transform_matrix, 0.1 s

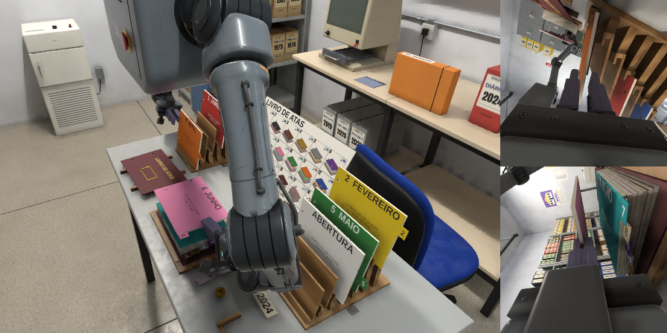R 16 -119 99, -14 99 1, 0 0 -100, 4. L 141 475 108, -3 -99 -14, 98 0 -21, 17. Base. Camera -231 -797 773, 40 72 -57, 88 -48 0
right matrix: 0.991 -0.002 -0.135 0.016 0.135 0.005 0.991 -0.119 -0.001 -1.000 0.005 0.099; gripper: 0.004
left matrix: -0.208 0.978 -0.029 0.141 0.142 0.001 -0.990 0.475 -0.968 -0.210 -0.139 0.108; gripper: 0.017
base: 0.000 0.000 0.000

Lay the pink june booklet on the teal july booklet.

right matrix: 0.991 -0.001 -0.135 0.017 0.135 0.001 0.991 -0.119 -0.001 -1.000 0.001 0.096; gripper: 0.000
